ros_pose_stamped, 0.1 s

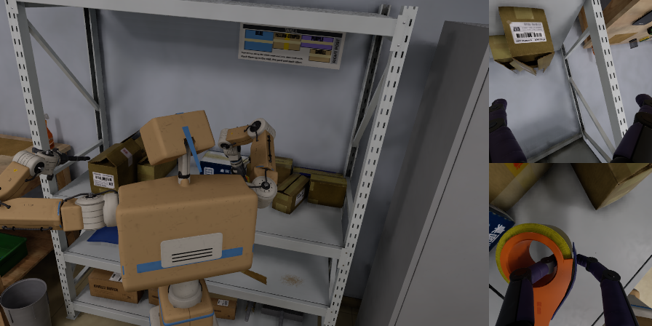R 458 -381 109, 3 -34 -94, -99 -16 2, 19, tips 0 -22 145, 0 14 146. L 521 414 327, 95 -11 -28, 17 97 20, 126, tips 0 100 127, 0 -101 129. Base. Camera -970 183 976, 84 -33 -43, -33 -94 7
right_pose: {position: {x: 0.4579, y: -0.3813, z: 0.1092}, orientation: {x: 0.751, y: -0.637, z: 0.125, w: 0.123}}
right_gripper: {position: 0.0195}
right_thumb: {thumb_x: 0.0000, thumb_y: -0.0225, thumb_z: 0.1454}
right_index: {index_x: 0.0000, index_y: 0.0136, index_z: 0.1461}
left_pose: {position: {x: 0.5209, y: 0.4137, z: 0.3275}, orientation: {x: 0.128, y: 0.789, z: 0.031, w: 0.600}}
left_gripper: {position: 0.1261}
left_thumb: {thumb_x: 0.0000, thumb_y: 0.1004, thumb_z: 0.1273}
left_index: {index_x: 0.0000, index_y: -0.1010, index_z: 0.1295}
base: {forward: 0.0000, left: 0.0000, turn_left: 0.000}

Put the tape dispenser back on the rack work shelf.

right_pose: {position: {x: 0.4582, y: -0.3809, z: 0.1083}, orientation: {x: 0.750, y: -0.638, z: 0.127, w: 0.118}}
right_gripper: {position: 0.0048}
right_thumb: {thumb_x: 0.0000, thumb_y: 0.0059, thumb_z: 0.1319}
right_index: {index_x: 0.0000, index_y: -0.0234, index_z: 0.1241}
left_pose: {position: {x: 0.5206, y: 0.4141, z: 0.3272}, orientation: {x: 0.128, y: 0.789, z: 0.031, w: 0.600}}
left_thumb: {thumb_x: 0.0000, thumb_y: 0.1001, thumb_z: 0.1275}
left_index: {index_x: 0.0000, index_y: -0.1011, index_z: 0.1292}
